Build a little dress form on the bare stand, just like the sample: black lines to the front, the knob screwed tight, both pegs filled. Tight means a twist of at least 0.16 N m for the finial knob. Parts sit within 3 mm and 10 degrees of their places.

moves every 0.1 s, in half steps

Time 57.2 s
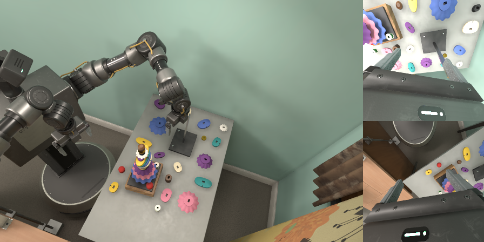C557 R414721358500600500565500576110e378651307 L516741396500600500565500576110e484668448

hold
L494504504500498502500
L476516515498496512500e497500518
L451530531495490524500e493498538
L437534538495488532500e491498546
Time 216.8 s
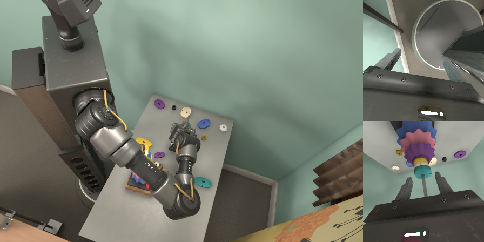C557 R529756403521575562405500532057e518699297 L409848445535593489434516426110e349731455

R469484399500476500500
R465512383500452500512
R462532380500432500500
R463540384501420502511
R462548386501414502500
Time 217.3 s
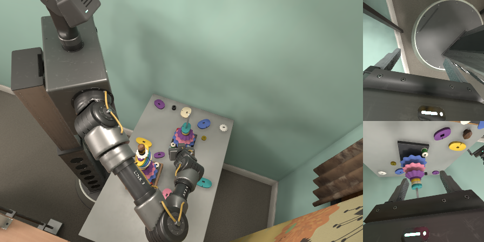C557 R520761374489576565401500483080e506686277 L409848444535593489434516426110e349731455

R464552386501414502507
R464554386500414500500
R465558383498414501500e535500530
R467564383498414501500
R470568388498418501500
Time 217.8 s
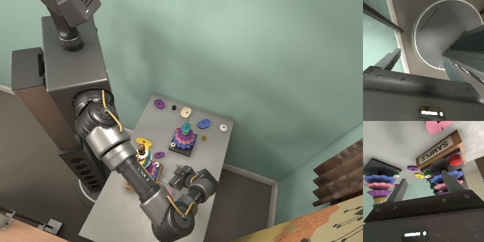C557 R512773349452575545432501427087e511684280 L409848444535593489434516426110e349731455

R473574398498434501500
R479572414498456501500
R487562441498478501500
R494544470
R497524490
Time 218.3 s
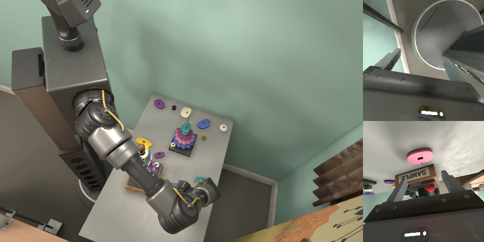C557 R507789330440575527460500408087e515691288 L409848444535593489434516426110e349731455

hold
hold
hold
hold
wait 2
R500510500
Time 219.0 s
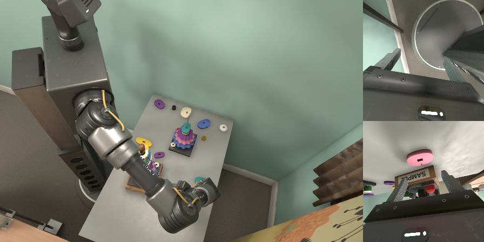C557 R507790330440575526460500408087e515691288 L409848444535593489434516426110e349731455

R500524500
R501546502
R501558502
R501552502
R500536500
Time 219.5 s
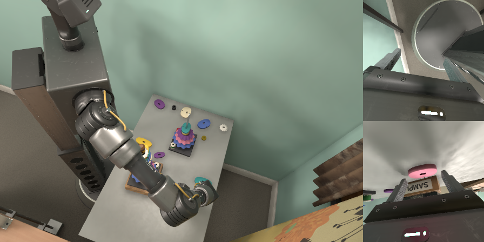C557 R508801331440575526460500408087e516698294 L409848444535593489434516426110e349731455

R499520498
hold
R500502500
hold
R500500500500500500480
R502500499
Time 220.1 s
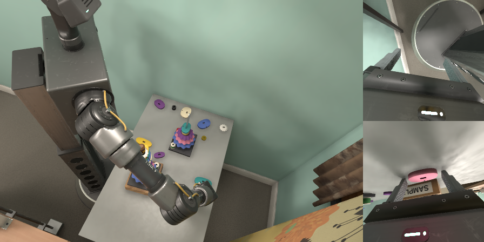C557 R507803330440575526460500408086e516700295 L409848444535593489434516426110e349731455

hold
hold
R500500500500500500497
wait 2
R500486500
R501468502
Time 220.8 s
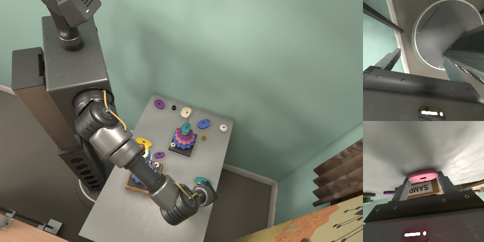C557 R508801330440575526460500408069e516700295 L409848444535593489434516426110e349731455

R501438502
R499414504
R503390512
R503376520500498500500
R508372529e507422471
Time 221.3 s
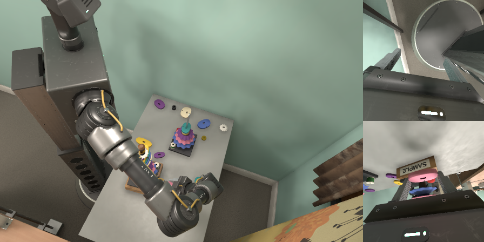C557 R508777333440576526460500408069e514687285 L409848444535593489434516426110e349731455

R510372539501496502500e517418487
R513378550e528420503
R514380560501496502500e535424516
R516386568501496502500e538424527
R520392575501496502500e541428539
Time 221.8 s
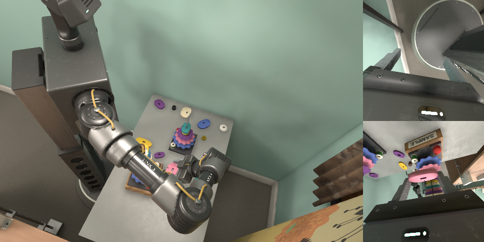C557 R512747347440576524463500407069e520667285 L409848444535593489434516426110e348731455

R523402585499496502500e547436554
R525410593499496502500e549452561
R527420601501496502500e546458573
R528426606502496501500e546452581
R532436612502496499500e545452593
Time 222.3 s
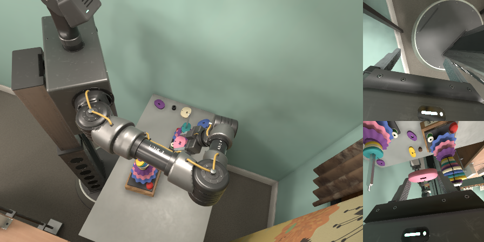C557 R518727370438576522466500406069e532654301 L409848444535593489434516426110e349731455

R533448615500496500500e546464602
R533462624e541478615
R533478626501498502500
R531496616
R526510599
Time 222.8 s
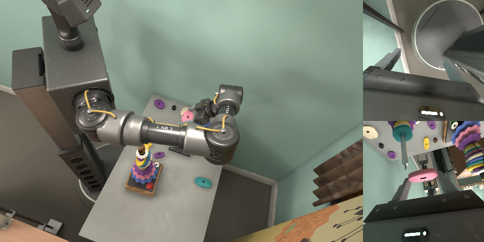C557 R527721400437575520468499405069e542648328 L409848445535593489434516426110e349731455

R516516570
R511518543
R505512519501500498500
hold
hold
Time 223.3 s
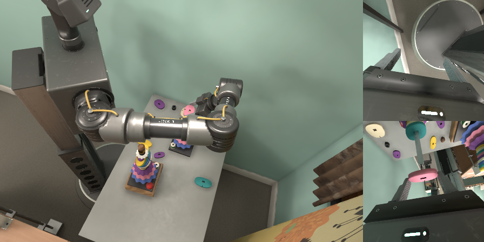C557 R528723408438576520469500405069e543650339 L409848444535593489434516426110e349731455

hold
hold
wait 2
R501502498
R503506497
R503510497
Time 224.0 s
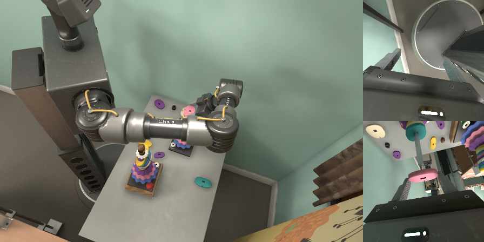C557 R529724407438576521468500405069e543650339 L409848444535593489434516426110e349731455

R501512498
R500512500
R500512500
R500512500
R500512500
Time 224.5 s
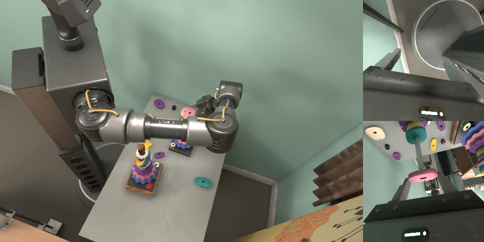C557 R529727407438576520469500405069e544652339 L409848444535593489434516426110e349731455

R500512500
R500512500
R500512500
R500512500
R500512500
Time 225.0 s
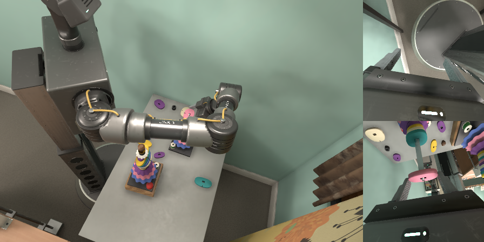C557 R529730407438576520469500405069e544654340 L409848444535593489434516426110e349731455

R500510500
R500506500
R500502500
hold
hold
R500510500
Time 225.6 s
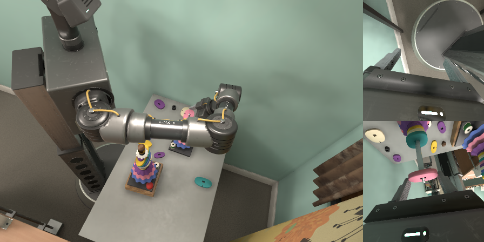C557 R529731407438576521469500405069e544655340 L409848444535593489434516426110e349731455

R500526500
R500550500
R500572500
R499588498
R500592500
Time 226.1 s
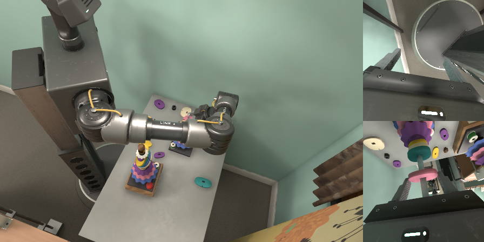C557 R529747407438575521469500405069e544663343 L409848444535593489434516426110e349731455

R499578498
R500558500
R500534500
R500518500500500500513
hold
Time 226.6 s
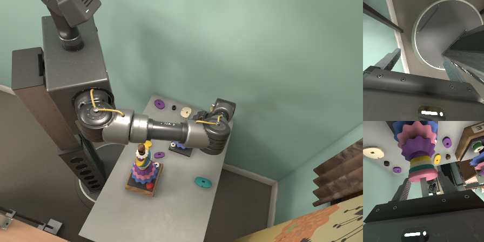C557 R529758407437575521469500405069e543671347 L409848444535593489434516426110e349731455

hold
hold
hold
hold
R507488496
R521474494
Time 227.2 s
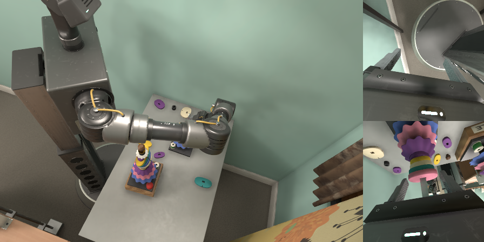C557 R529757407437575521469500405082e543671347 L409848444535593489434516426110e349731455

R544450493
R560434501
R560444540
R543470586500500500503
R506506616
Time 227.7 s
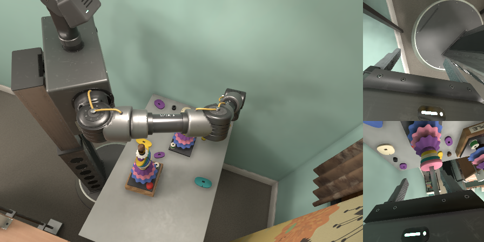C557 R542746413438575521468500405082e543662359 L409848444535593490434517426110e349731455

R475534625497498497506
R448556615493488483500
R439562599491476467500
R439560582491464449500e466494581
R442558571491456436505e464480582
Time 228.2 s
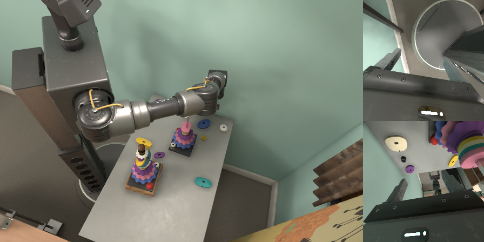C557 R531758439451587508483499402088e535667385 L409848444535593489434516426110e349731455

R447552566498452428500
R446550562502450429500
R447548559508450430500
R445548558515450430500e449536565
R441546557521450430500e451574548
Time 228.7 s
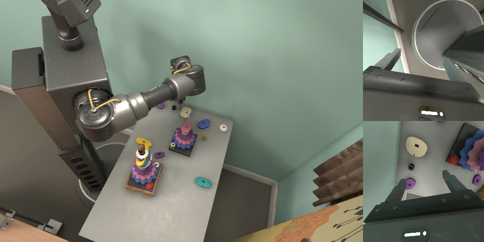C557 R518770455508600502525500403093e524666404 L409848445535593489434516426110e349731455

R437544558526450433504e449602534
R434544557531450436500e447616520
R430546556536452439500e445626504
R425552551532458450497e447620493
R426558542526470464500e448598493
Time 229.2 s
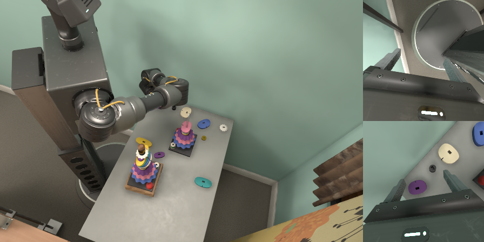C557 R503780468546582534559500419097e511693409 L409848445535593489434516426110e349731455

R447554526516484481500e461566494
R468542513508494492500e475544492
R490524503e492520492
Re498508494
hold
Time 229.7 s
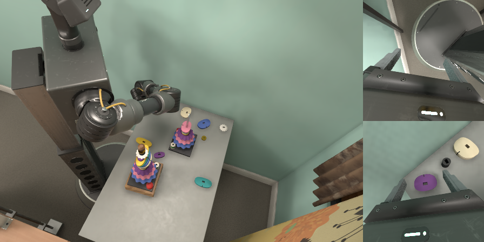C557 R494790473552572546567499426094e505703407 L409848445535593489434516426110e349731455

hold
hold
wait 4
R499500498
hold
hold
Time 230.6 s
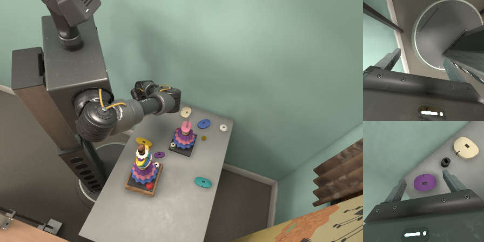C557 R494790473552572546567500426094e505704407 L409848444535593489434516426110e349731455

hold
Re505510488
Re510530466
Re513544449
Re510548446
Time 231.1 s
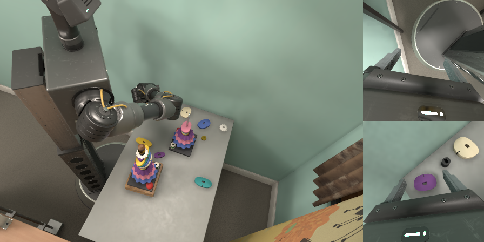C557 R494790473552572546567499426094e507709402 L409848445535593489434516426110e349731455

Re505544449
Re502542452
Re498538455
Re494536460
Re490532463
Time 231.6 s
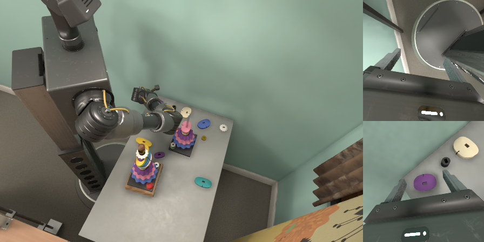C557 R494790473552572546567499426094e506719390 L409848445535593489434516426110e348731455

Re487532466
Re484532469
R498504501e482528478
R498514501e485516491
R499530502
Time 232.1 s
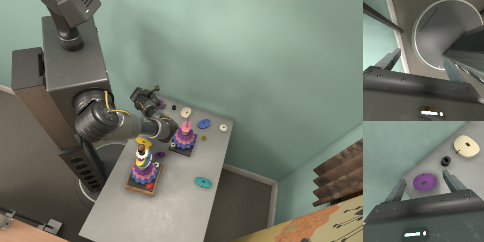C557 R494791473552572546567500426094e502727383 L409848444535593489434516426110e349731455

R497548503500498500500
R497554503
R496546501
R498528501
R498516501
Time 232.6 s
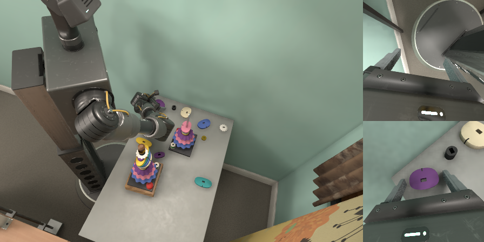C557 R493802473551572546567500426094e498729386 L409848445535593489434516426110e349731455

R500506500
hold
R500500500500500500479
R500500500
hold
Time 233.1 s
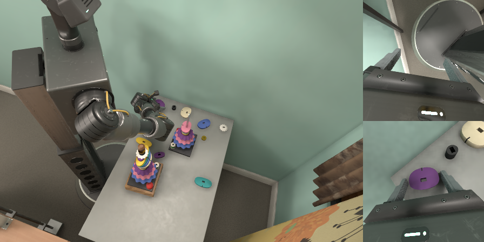C557 R493802473551572546567500426084e497729386 L409848444535593489434516426110e349731455

hold
R500500500500500500496
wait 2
R500486500
R500468500
R501438498
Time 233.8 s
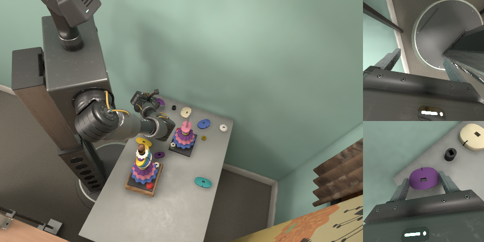C557 R493800474551572547567500426075e498728386 L409848445535593489434516426110e349731455

R504412493500496500500
R507390488500484500500
R509380481500470500500
R510384475500456500500e541504404
R509396471501446502500e510530390
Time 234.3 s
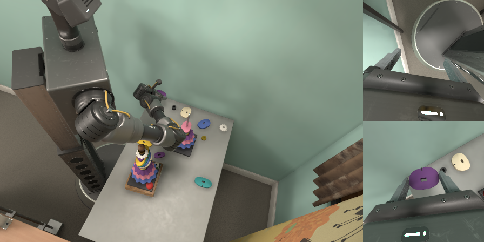C557 R495772469539573556582500443075e510725373 L409848445535593489434516426110e349731455

R510412468502442501500e486540400
R498498499500498500500
hold
hold
hold
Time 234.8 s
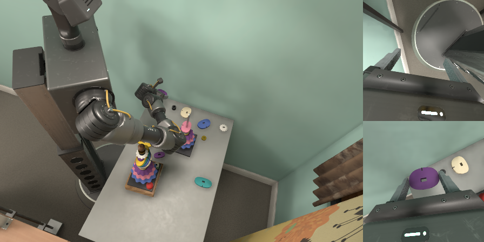C557 R495771469539573557583500444075e510726369 L409848445535593489434516426110e349731455

hold
R499498496 L499496498
R499490496e500492500 L499488498e500490500
R497476497e500476500 L499476498e500476500
R497456497e500462500 L498458499e500460500
R498444501e498458499 L498446501e496450499
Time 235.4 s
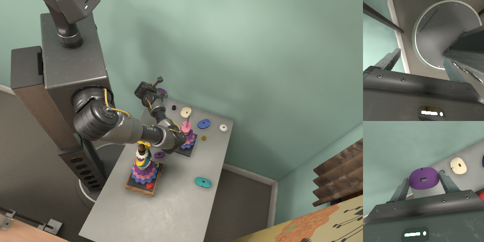C557 R495766469539572557583500444075e510722369 L409844444535593489434516427110e348727455

R501444502e495458497 L501444502e494448500
R501450502e498458499 L502450499e498452499
R500456500e501454502 L499456498e502456499
R499456498e502452501 L499456498e502456499
R499456498e502452499 L500456500e501456502
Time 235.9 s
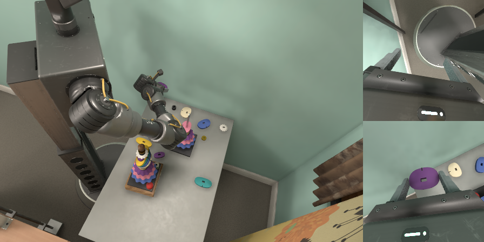C557 R495754469539573557583500444075e509711369 L409831444535593489434516426110e347715455

R500460500e502452499 L502460501e504458501
R500474500e505456503 L501474502e511468501
Re505474503
hold
R500500500
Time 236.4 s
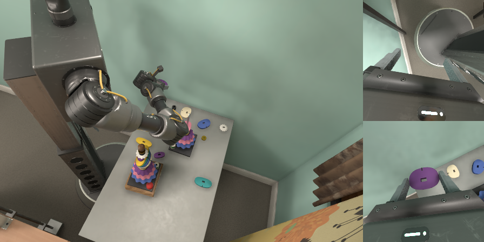C557 R495749469539573557583500444075e510703369 L409826445535593489434516426110e349709455

hold
hold
hold
Re511486510
Re524470521
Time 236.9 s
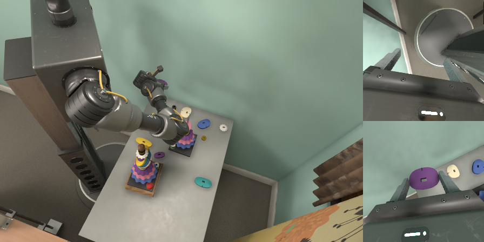C557 R495748469539572557583500444075e511703370 L409826445535593489434516426110e349708455

Re530458529
Re527458532
Re524458535
Re523454539
Re520452544
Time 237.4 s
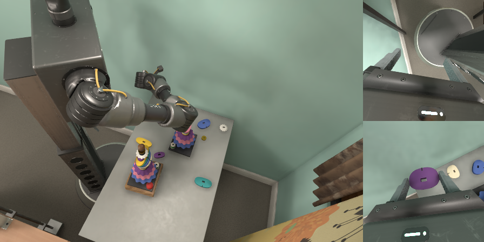C557 R495748469539572557583500444075e518691378 L409826445535593489434516426110e349708455

Re517446549
Re511454541
hold
hold
hold
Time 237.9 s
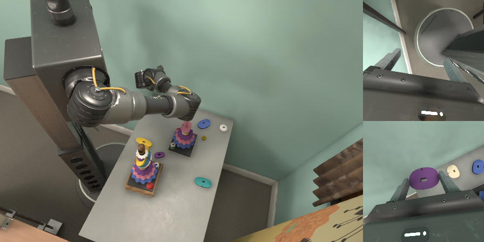C557 R495748469539573557583500444075e521682386 L409826445535593489434516426110e349708455

hold
hold
R501486498
R505468488500498500500
R516448465500488500500
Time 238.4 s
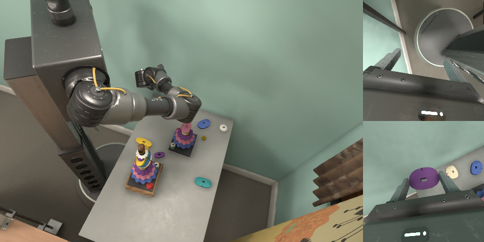C557 R495744468538573557584500445075e521683384 L409826445535593489434516426110e349708455

R526440441500476500500
R532444432500456500500
R528454433500442500500e583402385
R525462438500434500500
R521466441502432501500
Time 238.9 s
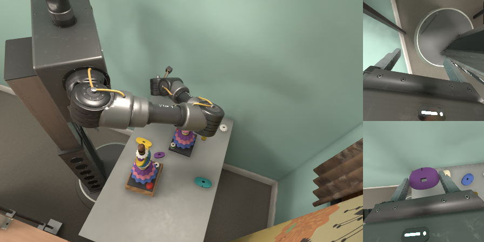C557 R502733452512573567599499484075e537667361 L409826445535593489434516426110e348709455

R521468439502430501500
R522470436502430501500
R524472436501430502500
R527474437501430502500e511430441
R528476435500430500500 L500500500
